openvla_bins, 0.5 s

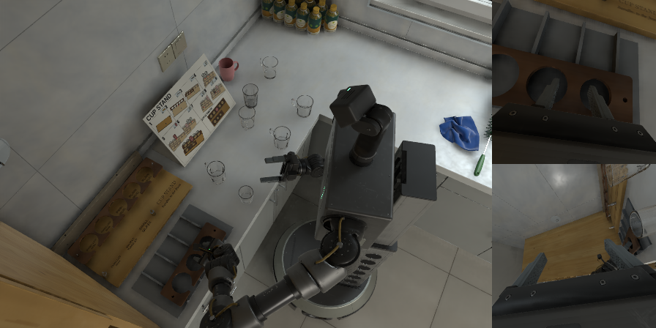R 76 26 1441, -97 9 -22, -12 64 76, 110. L -175 343 1466, -52 11 85, 50 -77 40, 54. Base. Camera 1468, -5 -49 -87

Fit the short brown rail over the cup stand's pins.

128 128 128 128 128 128 255 126 128 129 128 128 128 33 128 128 128
